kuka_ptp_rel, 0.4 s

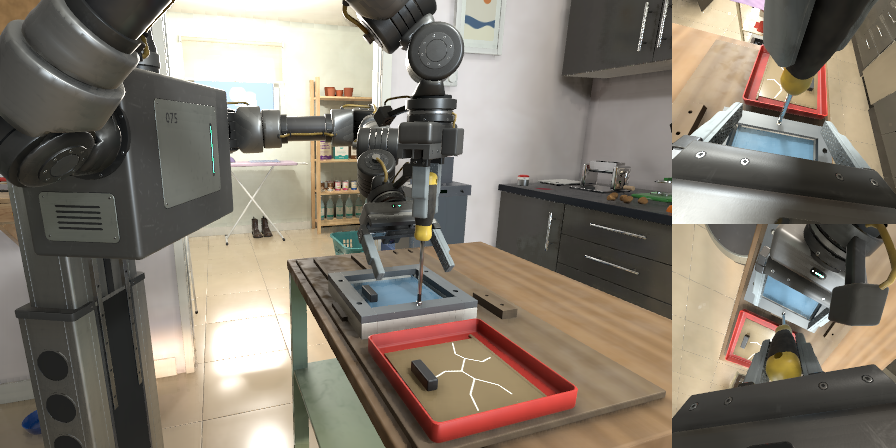R joints 135 3 -133 94 -47 42 -154, 536 -92 1107, 0 0 -100, 45 89 0, 32. L joints 92 20 -100 112 -30 -20 105, 524 -75 1008, 32 -72 -61, -91 -40 0, 110. Torso joints 731. Base. Camera 474 -670 1216, -12 97 -23, 99 12 0

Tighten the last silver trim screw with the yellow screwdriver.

R: PTP_REL {A1 -3.98, A2 2.65, A3 7.90, A4 -1.29, A5 -10.65, A6 -2.69, A7 45.07}
R: GRIP(0.3)
L: PTP_REL {A1 0.00, A2 0.08, A3 0.00, A4 0.09, A5 0.02, A6 -0.03, A7 -0.02}
